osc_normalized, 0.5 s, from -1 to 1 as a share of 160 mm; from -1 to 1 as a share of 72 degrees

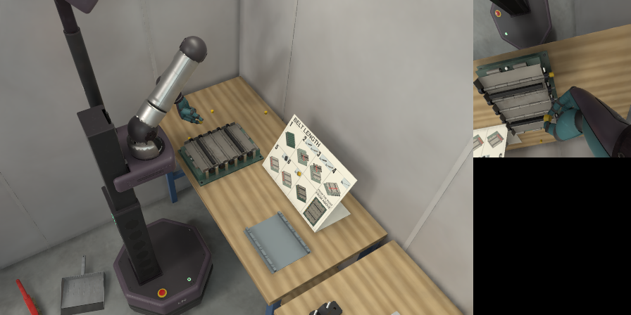R 357 153 168, 64 -67 -38, -13 38 -91, 3, tips 15 33 124, 16 59 126, 7 43 70, -10 40 63, -21 40 57. Base. Camera -173 -1131 1488, 32 57 -75, 87 -49 1

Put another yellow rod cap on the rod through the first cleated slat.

[-0.014, 0.165, -0.525, -0.219, -0.059, -0.055, 0.99, 0.000, 0.000, 0.000, 0.000, 0.000, 0.000, 0.000, 0.000, 0.000, 0.000, 0.000, 0.000, 0.000, 0.000, 0.000, 0.000, 0.000, 0.000]
